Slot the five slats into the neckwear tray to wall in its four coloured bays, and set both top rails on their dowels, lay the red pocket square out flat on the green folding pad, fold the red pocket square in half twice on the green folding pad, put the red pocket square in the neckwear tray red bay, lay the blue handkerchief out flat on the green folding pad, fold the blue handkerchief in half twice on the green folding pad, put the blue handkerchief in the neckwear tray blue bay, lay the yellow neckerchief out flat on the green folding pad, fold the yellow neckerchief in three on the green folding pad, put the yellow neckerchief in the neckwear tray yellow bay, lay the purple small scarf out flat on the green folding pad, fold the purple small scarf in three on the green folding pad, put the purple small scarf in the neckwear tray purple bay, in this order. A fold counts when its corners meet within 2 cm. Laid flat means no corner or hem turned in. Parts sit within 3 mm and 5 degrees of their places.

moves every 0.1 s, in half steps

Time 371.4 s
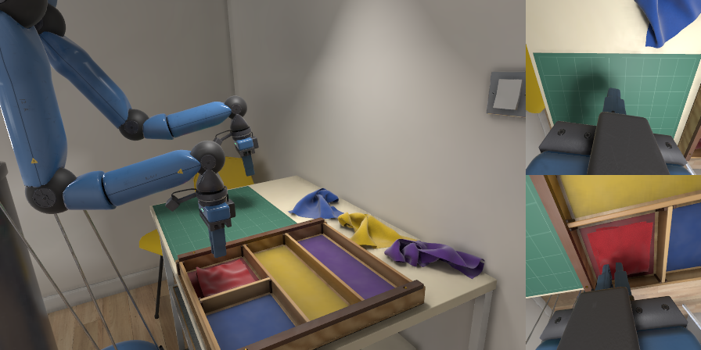C518 R466608435500600500540500408010e387558421 L482594540513599505524502403000e395543527

hold
hold
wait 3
R499488507 L512498492503498494540
R499476513501500496500 L526498483505496488500
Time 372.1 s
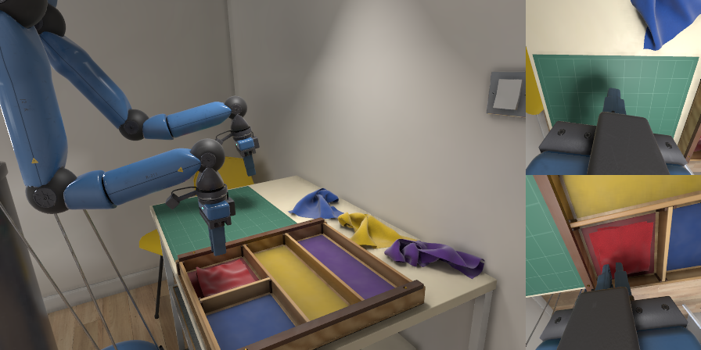C518 R466607436501600500540500408010e388558421 L484594539516599506525502403000e396543526

R500466521503500494500 L538500476506494484500
R500458527503500494500 L548498468506492478500
R504452534504500493500 L553498462506492476500
R507450536505500491500 L559496459509490473500
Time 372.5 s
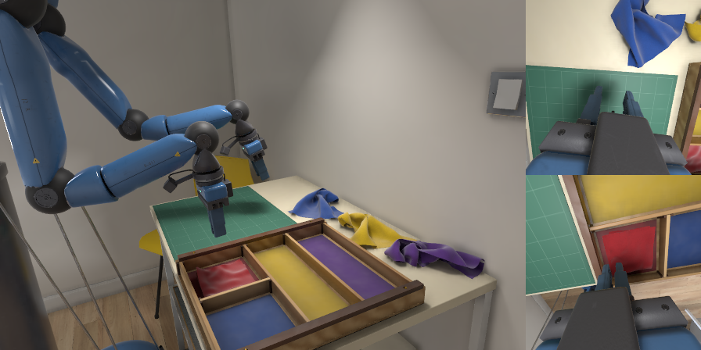C518 R466597443506600503540500408010e388558421 L495594532531594513531502405040e397542522

R512454540505500491500 L560496460509490473500
R515460543504500493500 L559496462509492473500
R515468543503500494500 L552496464507492474500
R515476538503500494500 L544496470506492478500
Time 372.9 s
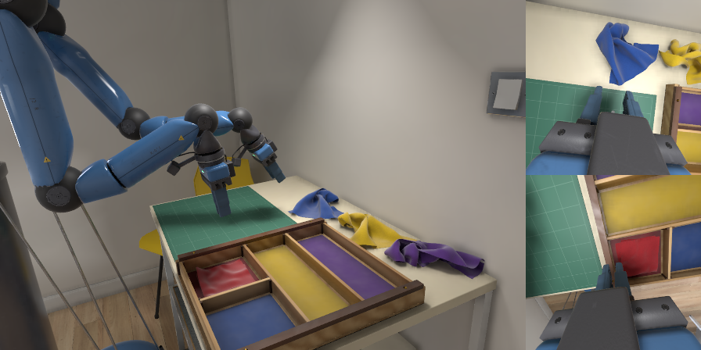C518 R470589452512599505540500408010e392558422 L507593524547586521538501408040e399541517

R513482528503498494500 L533496479503494484500
R509486519 L522496485502498489500
R503492511501500499500 L511498491503500494500
L503498497
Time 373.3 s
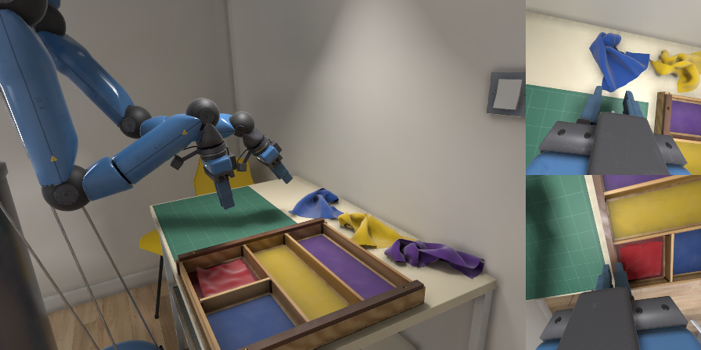C518 R471587455514599506540500408010e394558423 L511593521552582523540500408040e401539515

hold
R500500500
hold
R500508500e500510500 L500508500e500510500
R500524500e500526500 L500524500e500526500
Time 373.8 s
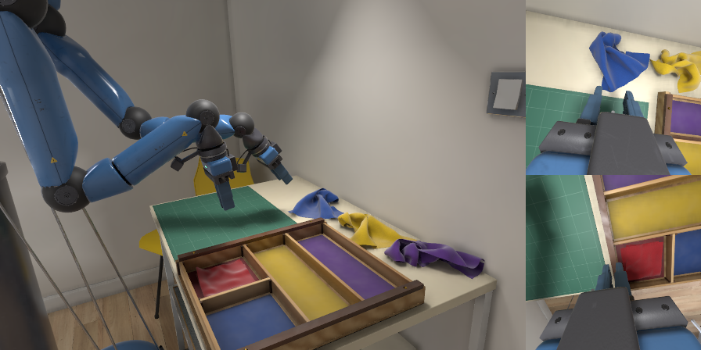C518 R471587455515599506540500408010e394558423 L511594521553582523540500408040e401540515

R500540500e500538500 L500540500e500538500
R500550500e496542499 L500550500e500542500
R500552500e496542499 L500552500e500542500
R500544500e499542499 L500544500e500542500
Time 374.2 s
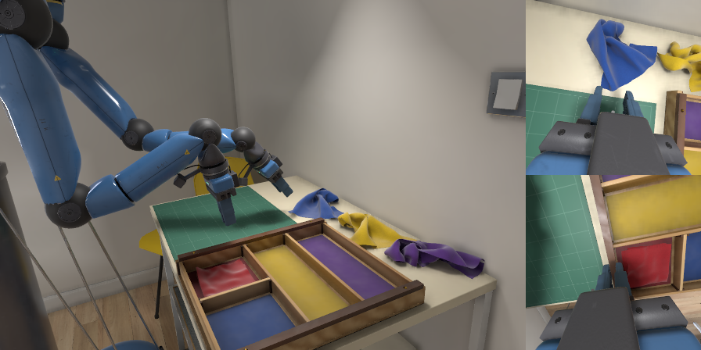C518 R471599455514599506540500408010e394567423 L511606521552582523540501408040e401549515

R499540499e500542500 L500538500e500542500
R499536499e501542501 L500534500e500542500
R500526500e504540501 L500526500e497540500
hold
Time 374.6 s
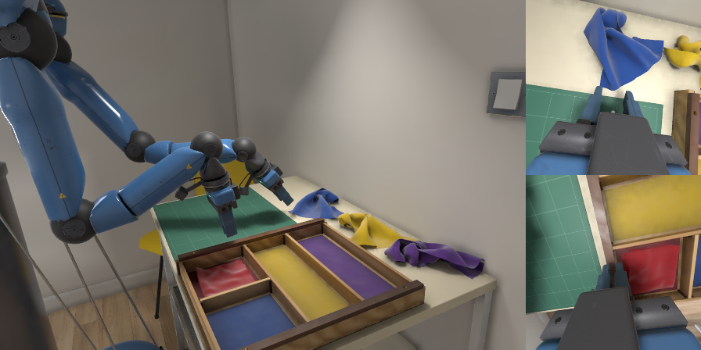C518 R471606455514599506540500408010e394576423 L511612521552582523540500408040e401558515

hold
hold
R497502500
hold
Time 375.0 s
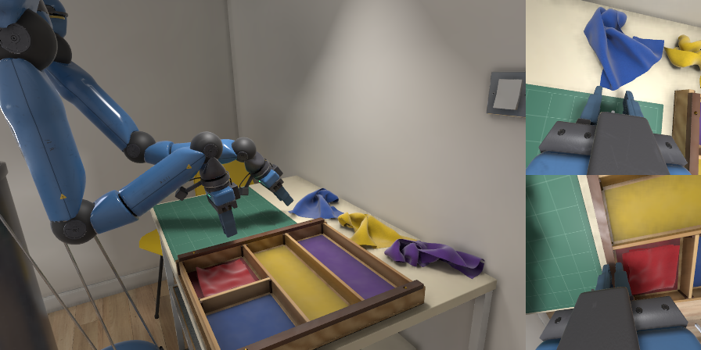C518 R471606455514599506540500408010e394577423 L511612521552582523540500408040e401558515

hold
hold
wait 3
R501494501501500496500 L504500504500494500500
R504486504504500493500 L512498508501490499500
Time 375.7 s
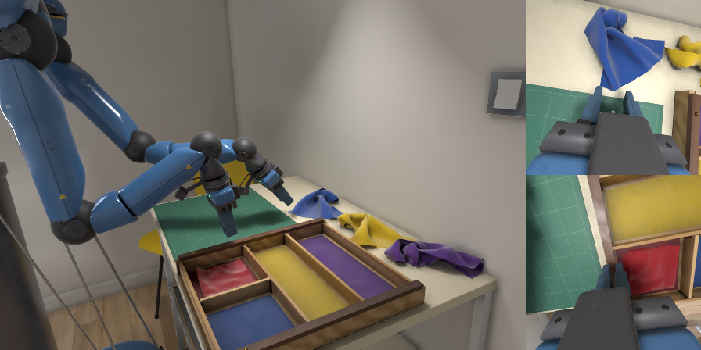C518 R471605456516599507540500408010e394577423 L512612521552582524542500409040e402558514

R508478510506500487500 L522496509501484499500
R510472512508500483500 L527498511500478497500
R512468514509500481500 L530496514500476497500
R512468514509500481500 L528496514501476499500
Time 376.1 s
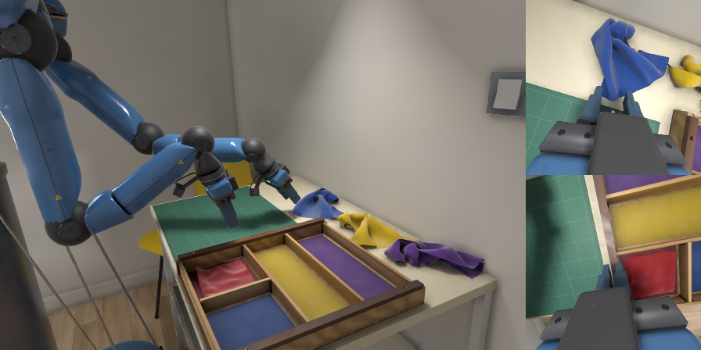C518 R474600458527596512540500408010e391577422 L517612524549581532555500416040e410550513

R506476511506500487500 L522496509501482499500
R505486507502500491500 L513496504500490500500
R502494504501500496500 L506498503
L501498501500498500500
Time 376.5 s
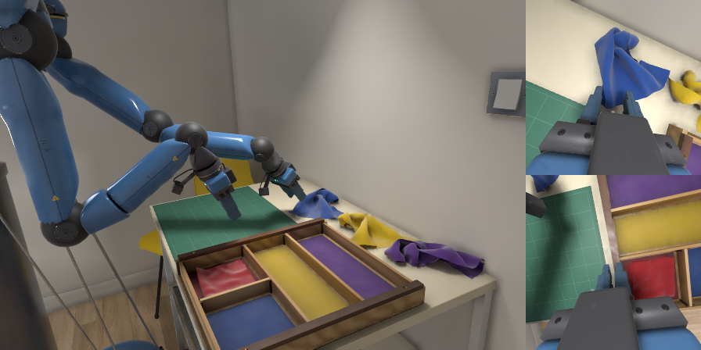C518 R475596460534593515540500408010e390577421 L521611525546581537562500422040e417542512

hold
hold
L500500500
R500510500e500510500 L500510500e497514500
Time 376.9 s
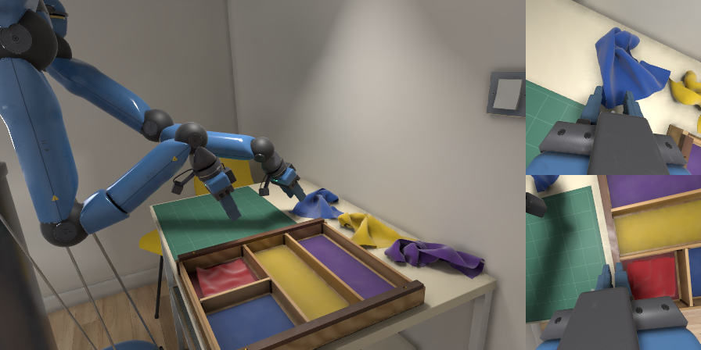C518 R475596460534593515540500408010e390577421 L521611525546581537563500422040e417542512

R500526500e500528500 L500526500e497532500
R500538500e500540500 L500540500e497544500
R500540500e500542500 L500540500e499544501
R500534500e500534500 L500532500e499536501
